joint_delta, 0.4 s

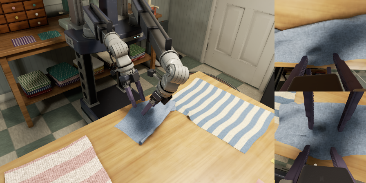R joints 15 40 49 13 -67 -31, 624 -276 834, 43 10 -90, 22 -98 0, 48. L joints -29 222 228 19 -110 46, 687 -271 837, -45 -10 -89, 23 -97 0, 60. Torso joints 560. Camera 1182 -717 1417, -63 49 -60, 61 79 1

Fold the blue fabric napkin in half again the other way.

R501500500502501499500 L501500500501499500500 T490
